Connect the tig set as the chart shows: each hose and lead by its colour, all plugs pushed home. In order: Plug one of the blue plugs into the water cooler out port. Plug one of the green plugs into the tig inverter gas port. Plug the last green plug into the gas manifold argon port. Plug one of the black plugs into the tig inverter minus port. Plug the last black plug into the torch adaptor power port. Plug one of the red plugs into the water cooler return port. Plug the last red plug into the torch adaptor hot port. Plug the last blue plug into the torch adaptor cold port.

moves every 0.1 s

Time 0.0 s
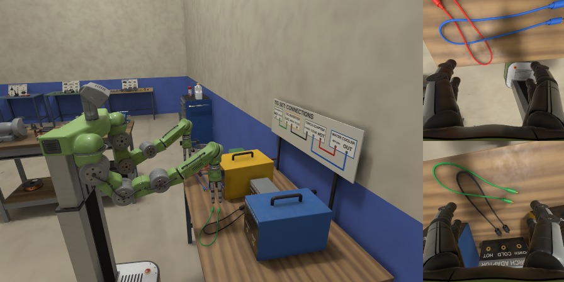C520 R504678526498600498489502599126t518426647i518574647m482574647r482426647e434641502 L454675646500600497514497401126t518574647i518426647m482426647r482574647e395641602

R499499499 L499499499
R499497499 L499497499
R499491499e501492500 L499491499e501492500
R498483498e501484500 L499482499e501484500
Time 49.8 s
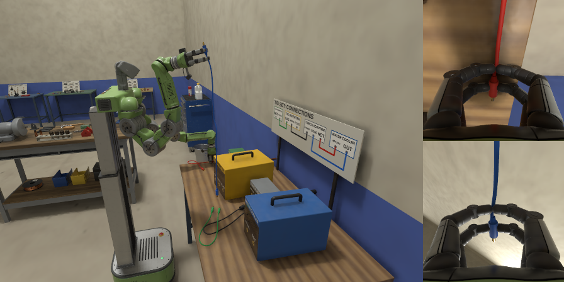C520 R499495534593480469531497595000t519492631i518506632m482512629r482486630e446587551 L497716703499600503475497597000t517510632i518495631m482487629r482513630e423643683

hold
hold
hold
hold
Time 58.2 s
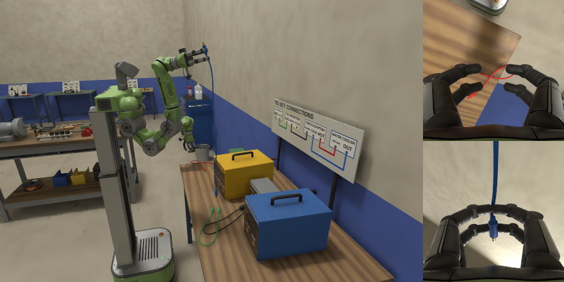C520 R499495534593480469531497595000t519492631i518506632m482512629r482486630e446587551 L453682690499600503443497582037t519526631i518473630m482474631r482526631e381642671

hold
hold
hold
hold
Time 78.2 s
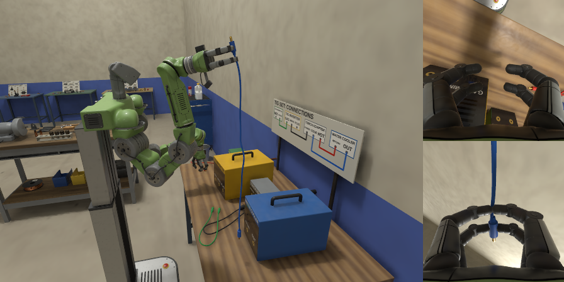C520 R524495453593480469531497595000t518491632i518505631m482512629r482486630e470587470 L478682608499600503443497582037t519526631i518473630m482474631r482526631e406642590

B501491500
B501492500
B501493500
B500494500
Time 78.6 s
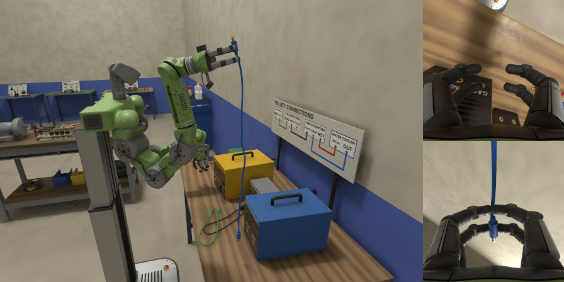C520 R525495449593480469531497595000t518491632i518505631m482512629r482486630e472587467 L480682605499600503443497582037t519526631i518473630m482474631r482526631e407642587

B500495500
B500495500
hold
B500498500
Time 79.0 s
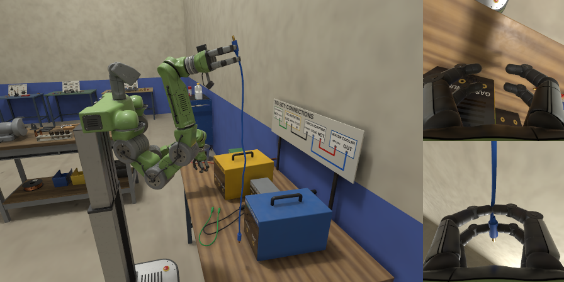C520 R525495448593480469531497595000t518491632i518505631m482512629r482486630e472587465 L480682603499600503443497582037t519526631i518473630m482474631r482526631e407642585

hold
hold
B500499500
B500497500
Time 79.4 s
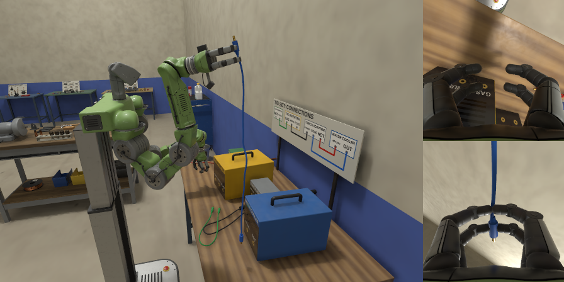C520 R526495448593480469531497595000t518491632i518505631m482512629r482486630e472587464 L480682603499600503443497582037t519526631i518473630m482474631r482526631e407642585

B500496500
B501496499
B501495499
B501493500
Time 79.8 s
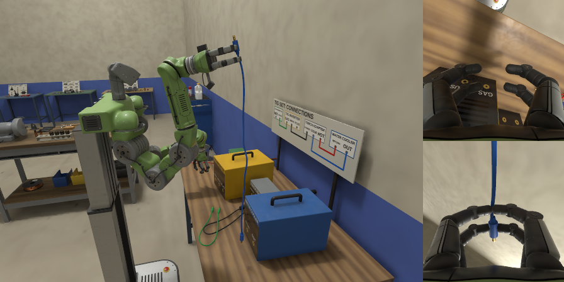C520 R526495445593480469532497595000t518491632i518505631m482512629r482486630e473587463 L481682601499600503443497582037t519526631i518473630m482474631r482526631e408642583

B500492501
B500492500
B501492500
B501491500
